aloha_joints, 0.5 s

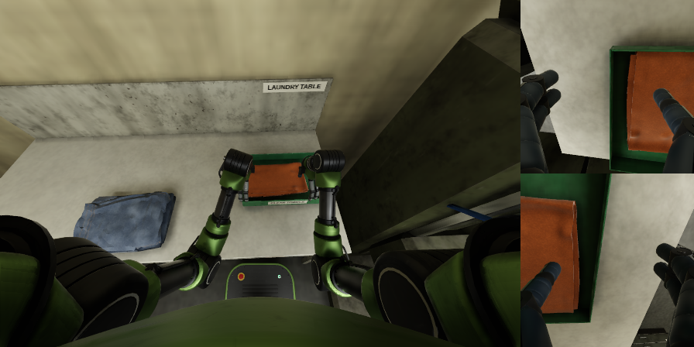R joints -1 3 126 8 -97 168, 467 -201 192, -12 -4 -99, -95 -29 13, 108, tips 0 -63 146, 12 62 147, -12 62 147. L joints -24 6 122 -11 -97 -164, 462 63 194, -13 1 -99, 99 -6 -13, 107, tips 0 63 146, 12 -62 147, -12 -61 147. Torso joints 690. Base. Head 0 57. Camera 103 -1 862, 54 0 -84, 0 -100 0
[-0.426, 0.112, 2.124, -0.191, -1.695, -2.855, 0.85, 0.000, 0.063, 0.146, 0.012, -0.062, 0.147, -0.012, -0.061, 0.147, -0.024, 0.047, 2.200, 0.145, -1.692, 2.930, 0.86, 0.000, -0.063, 0.146, 0.012, 0.062, 0.147, -0.012, 0.062, 0.147, 0.690, 0.000, 0.000, 0.000, -0.001, 1.001]

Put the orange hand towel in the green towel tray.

[-0.464, 0.029, 2.298, -0.195, -1.795, -2.866, 1.00, 0.000, 0.075, 0.146, 0.012, -0.074, 0.147, -0.012, -0.074, 0.147, -0.020, -0.045, 2.376, 0.171, -1.793, 2.911, 1.00, 0.000, -0.075, 0.145, 0.012, 0.074, 0.146, -0.012, 0.074, 0.146, 0.690, 0.000, 0.000, 0.000, 0.002, 1.001]
